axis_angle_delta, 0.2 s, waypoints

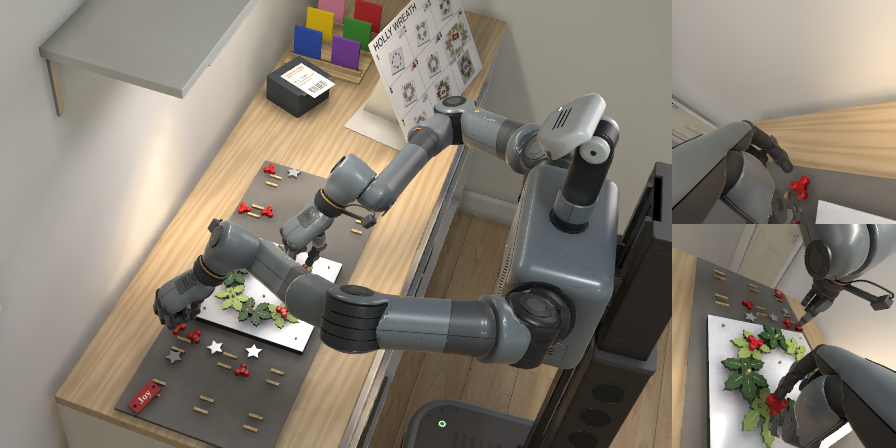R 519 -14 64, 0 0 -100, 74 67 0, 6, tips 17 31 123, 25 63 124, 6 45 63, -13 42 57. L 707 182 52, -1 -1 -100, -79 -61 1, 16, tips 17 -24 123, 26 -69 124, 6 -44 75, -13 -40 66. Base. Camera 241 1154 1486, 12 -67 -73, -96 -26 7

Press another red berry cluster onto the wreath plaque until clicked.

right position: -0.1 0.0 0.0; rotation: 0.49 -0.37 -0.79 0.4; gripper: 0.0; thumb: 0.3 1.1 -0.3; index: -0.1 -1.0 -0.4; middle: 0.0 0.0 0.0; ring: 0.0 0.0 0.0
left position: 0.4 0.2 -0.8; rotation: -0.04 -0.19 0.98 2.5; gripper: 1.5; thumb: -0.1 0.0 0.0; index: 0.0 0.0 0.0; middle: 0.0 0.0 0.0; ring: 0.0 0.0 0.0
base: 0.0 0.0 0.0
